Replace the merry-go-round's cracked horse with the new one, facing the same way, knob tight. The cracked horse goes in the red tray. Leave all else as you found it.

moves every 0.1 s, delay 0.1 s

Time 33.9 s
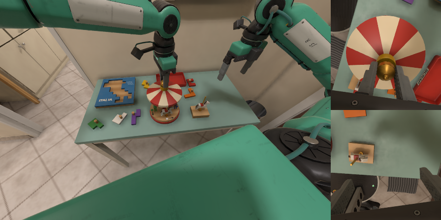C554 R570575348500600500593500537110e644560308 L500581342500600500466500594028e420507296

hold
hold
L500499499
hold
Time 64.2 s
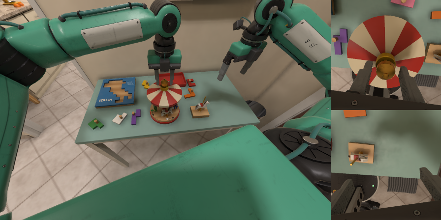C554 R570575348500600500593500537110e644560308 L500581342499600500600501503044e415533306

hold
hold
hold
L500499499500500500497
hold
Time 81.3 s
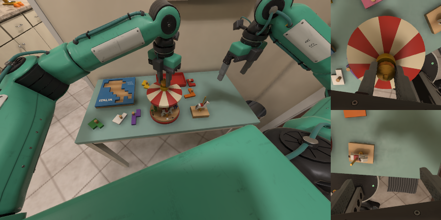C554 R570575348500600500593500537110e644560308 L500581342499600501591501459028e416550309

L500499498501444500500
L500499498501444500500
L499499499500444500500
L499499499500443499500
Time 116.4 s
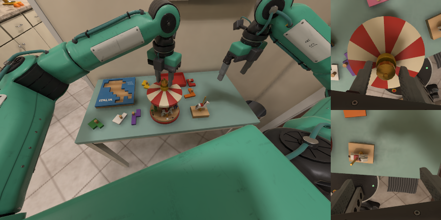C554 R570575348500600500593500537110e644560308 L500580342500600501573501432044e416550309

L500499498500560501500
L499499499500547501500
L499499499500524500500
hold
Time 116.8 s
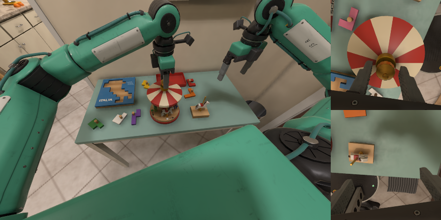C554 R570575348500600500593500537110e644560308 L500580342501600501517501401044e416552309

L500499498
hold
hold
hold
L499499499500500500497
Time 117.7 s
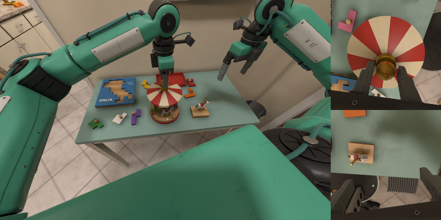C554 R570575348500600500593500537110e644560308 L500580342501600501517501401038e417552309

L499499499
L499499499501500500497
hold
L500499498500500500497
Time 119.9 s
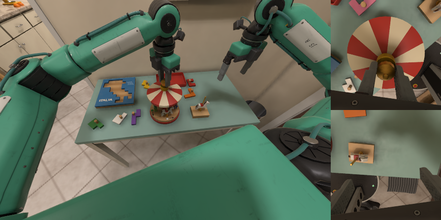C554 R570575348500600500593500537110e644560308 L500580342500600502579501438028e417551309

L499499499500445500500
L499499498500445500500
L499499498501457500500
L499499499501478500500
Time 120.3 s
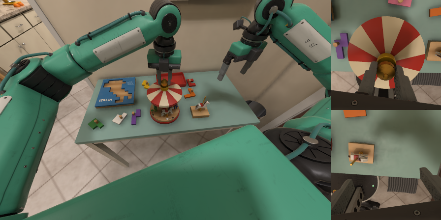C554 R570575348500600500593500537110e644560308 L500580342498600502600501509028e417551309

hold
hold
L499498499500500500500e501495500
L499497499e499491499
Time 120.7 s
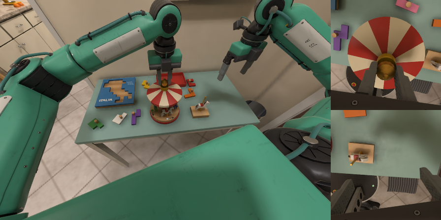C554 R570575348500600500593500537110e644560308 L500580342498600502599502515028e417551309

hold
hold
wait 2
Le501496500
hold
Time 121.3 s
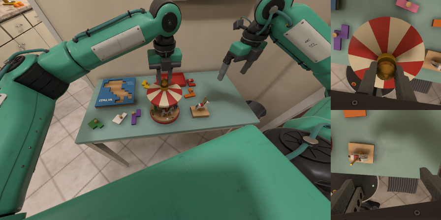C554 R570575348500600500593500537110e644560308 L500580342498600502599501515028e417548309

L499498498e499493499
L499497498e500491499
Le500491499
hold
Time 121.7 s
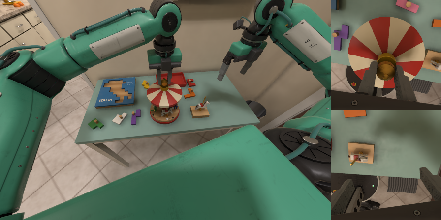C554 R570575348500600500593500537110e644560308 L500579342498600502599502515028e416545308

Le500493499
L499498499
Le500493499
hold
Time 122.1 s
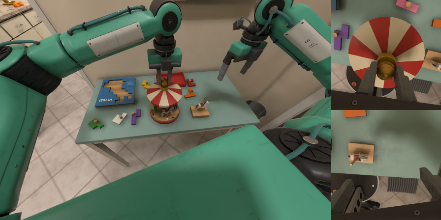C554 R570575348500600500593500537110e644560308 L500579342498600502599502515028e415542308

hold
hold
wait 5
L500500498
hold
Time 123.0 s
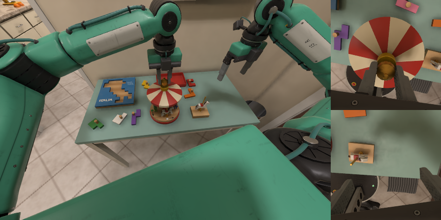C554 R570575348500600500593500537110e644560308 L500579342498600502599501515028e415542308

L499501499
L499501499
hold
hold
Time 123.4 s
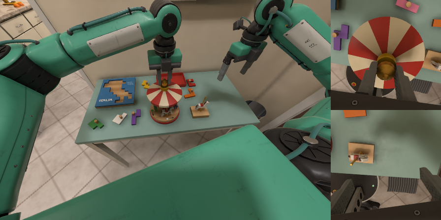C554 R570575348500600500593500537110e644560308 L500580342498600502599501515028e415543308

hold
L499499498500500500516
hold
hold
L500499499
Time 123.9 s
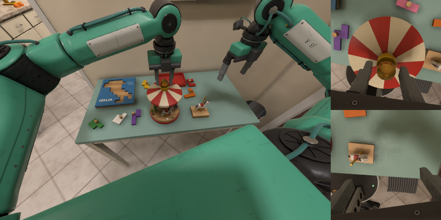C554 R570575348500600500593500537110e644560308 L499580342498600502599501515044e415543308

hold
hold
hold
L499499498500503499500e498498499
L499499497500507499500e497494498
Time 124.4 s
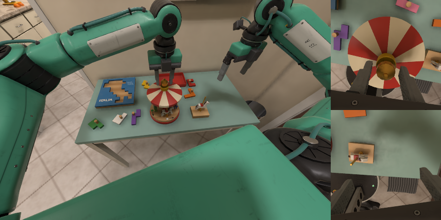C554 R570575348500600500593500537110e644560308 L500580342498600502599501514044e415542308

L498500496499509499500e497494498
L498500496499508499500e497494498
L499500498
hold
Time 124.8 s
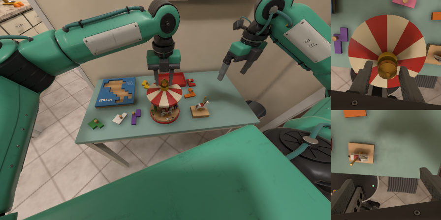C554 R570575348500600500593500537110e644560308 L499580341500600501600500503044e414539307

hold
hold
L499499499500501500495
hold
L500499498500500500495
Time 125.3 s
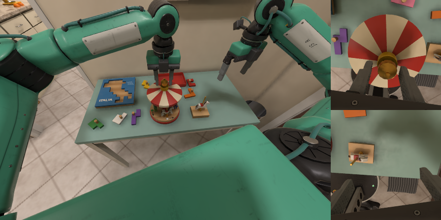C554 R570575348500600500593500537110e644560308 L499580342500600501600500502039e414540307

L500499498
L499499499500500500495
L499499499
L499499499500500500495
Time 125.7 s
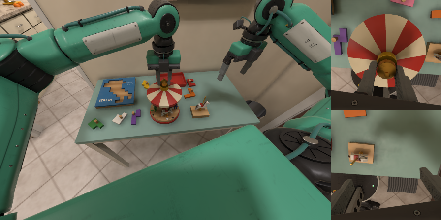C554 R570575348500600500593500537110e644560308 L499580342500600500600500502030e414540307

hold
L498499499500500500495
L499499498
hold
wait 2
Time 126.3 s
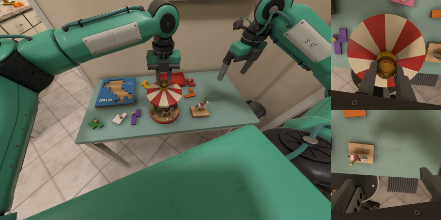C554 R570575348500600500593500537110e644560308 L499580341500600500600500502028e414540307

hold
L499499499500495500500
L499499499500487500500
L499499499500481500500
L499499499500479500500
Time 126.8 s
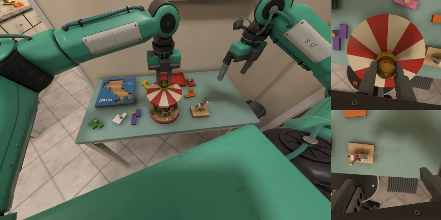C554 R570575348500600500593500537110e644560308 L500580341500600500598500519028e414539307

L499499498500479500500
L499499498500480500500
L499499499500480500500
L499499499500479500500
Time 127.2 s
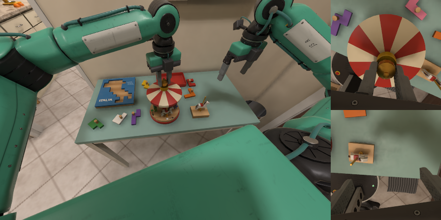C554 R570575348500600500593500537110e644560308 L500580341500600500588500548028e414538307

L499499498500479500500
L499499498500479500500
L499499499500480500500
L500499499500480500500
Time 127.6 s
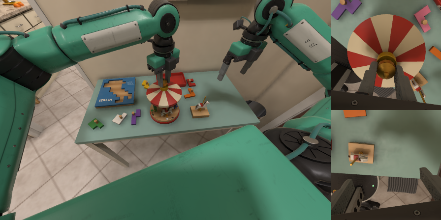C554 R570575348500600500593500537110e644560308 L500580342500600500569500573028e414537306

L500499498500480500500
L499499498500481500500
L499499498500488500500
hold
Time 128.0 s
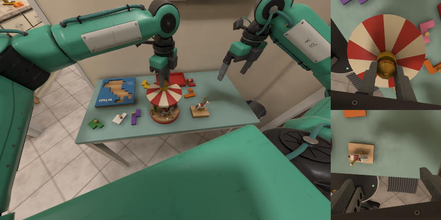C554 R570575348500600500593500537110e644560308 L500580342500600500548500588028e414537306

L499499498
hold
L499499498500500500516
hold
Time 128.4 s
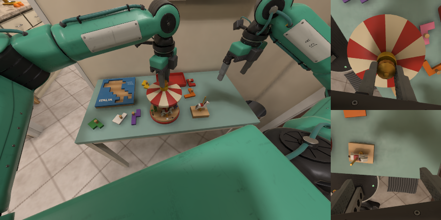C554 R570575348500600500593500537110e644560308 L500580342500600500547500588039e414537306

hold
L500499499
hold
hold
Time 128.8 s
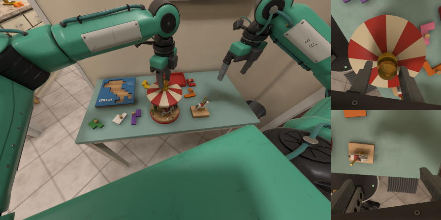C554 R570575348500600500593500537110e644560308 L500580342500600500548500588044e414537306

hold
L499499499500513500500
L499499499500537500500
L499499499501554500500
L499499499501560500500
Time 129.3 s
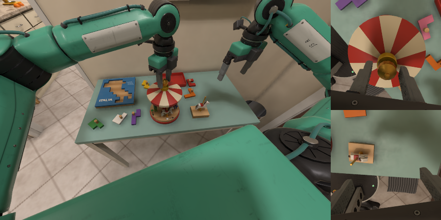C554 R570575348500600500593500537110e644560308 L500580342500600500575500566044e414539307

L499499499500560500500
L500500499500561500500
L500500499501561500500
L500499498501560500500
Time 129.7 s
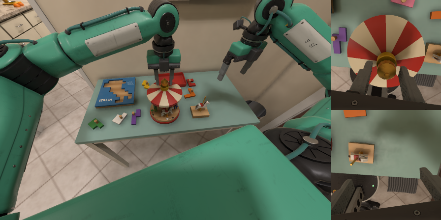C554 R570575348500600500593500537110e644560308 L500580342501600500598499482044e414544308

L499499498500560501500
L499499499500560501500
L499499499500560500500
L499499499501560500500
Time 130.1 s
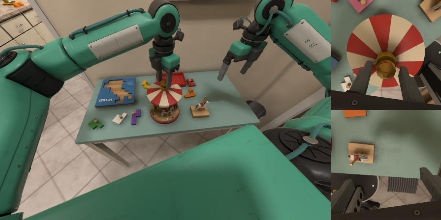C554 R570575348500600500593500537110e644560308 L500580342500600500548500412044e415547308

L499499499501561500500
L500499498501560500500
L499499498500547500500
L499500499500523500500
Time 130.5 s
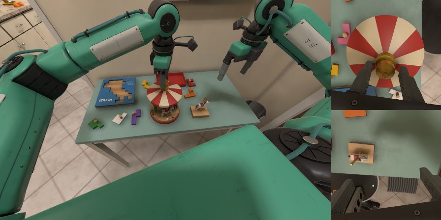C554 R570575348500600500593500537110e644560308 L500580342501600500463501407044e416550309

hold
hold
L499499498
hold
hold
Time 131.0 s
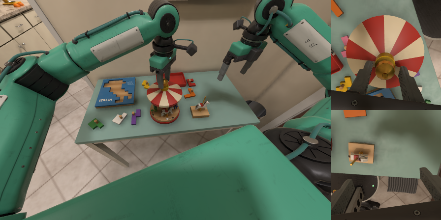C554 R570575348500600500593500537110e644560308 L499580342501600500453500412044e416550309

hold
L500499499500501500495
hold
L499499498500500500495
hold
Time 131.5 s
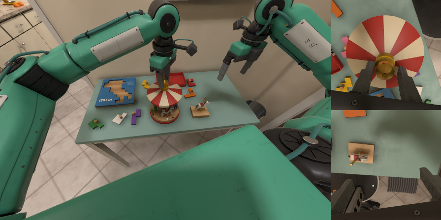C554 R570575348500600500593500537110e644560308 L500580342501600500452500412034e416550309

L499499499500500500495
L500499499
L500499498500500500495
hold
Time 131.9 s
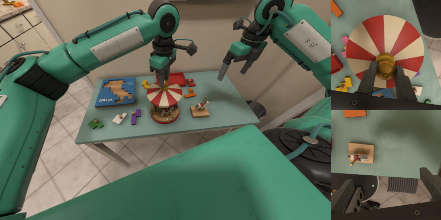C554 R570575348500600500593500537110e644560308 L499580342501600500452500412028e416550309

hold
hold
L499499498500500500495
L499499499
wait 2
L499499498501496500500
